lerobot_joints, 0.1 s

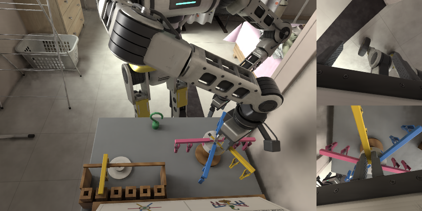R joints 100 10 -115 76 -73 71 52, 495 -30 933, 0 0 -100, 14 -99 0, 11. L joints 48 54 -117 108 -147 48 -82, 219 250 642, 0 0 -100, 26 -97 0, 110. Torso joints 434. Base. Camera 642 -372 1405, -57 34 -74, 43 90 7
{"right_j1.pos": 100.2, "right_j2.pos": 10.4, "right_j3.pos": -115.0, "right_j4.pos": 75.6, "right_j5.pos": -73.5, "right_j6.pos": 70.6, "right_j7.pos": 51.8, "right_grip.pos": 10, "left_j1.pos": 47.8, "left_j2.pos": 54.0, "left_j3.pos": -117.1, "left_j4.pos": 107.6, "left_j5.pos": -146.7, "left_j6.pos": 48.4, "left_j7.pos": -81.5, "left_grip.pos": 100, "t1.pos": 434.5, "forward.pos": 0.0, "left.pos": 0.0, "turn_left.pos": 0.0}

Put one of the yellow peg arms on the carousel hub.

{"right_j1.pos": 100.0, "right_j2.pos": 10.5, "right_j3.pos": -115.2, "right_j4.pos": 75.9, "right_j5.pos": -73.7, "right_j6.pos": 70.3, "right_j7.pos": 52.0, "right_grip.pos": 0, "left_j1.pos": 47.8, "left_j2.pos": 54.0, "left_j3.pos": -117.1, "left_j4.pos": 107.6, "left_j5.pos": -146.7, "left_j6.pos": 48.4, "left_j7.pos": -81.5, "left_grip.pos": 100, "t1.pos": 434.5, "forward.pos": 0.0, "left.pos": -0.1, "turn_left.pos": 0.0}
